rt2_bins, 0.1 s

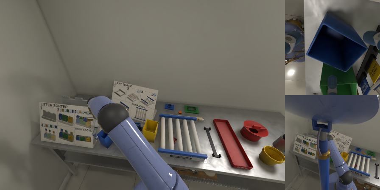R 555 276 146, 0 0 -100, 73 -68 0, 102, tips 0 -59 147, 51 29 146, -51 29 146. Base. Camera 24 131 828, 77 -18 -61, -23 -97 0

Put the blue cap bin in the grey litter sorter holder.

0 128 128 123 128 128 128 72 128 128 128 128 128 128 128 128 128 128 128 128
